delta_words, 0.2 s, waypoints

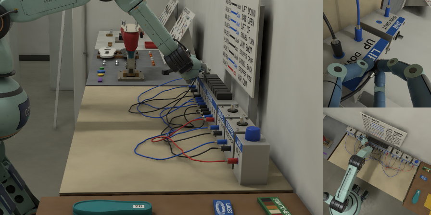R 141 443 2043, 31 38 87, 29 -91 29, 10, tips 0 -14 147, 8 5 144, -10 11 146. Base. Camera 1344, 1 28 96, 100 -2 0

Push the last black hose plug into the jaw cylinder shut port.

R right 3 down 4 away 1 tipaway 0 open 2t500499500i502501500m499498500 B500499500
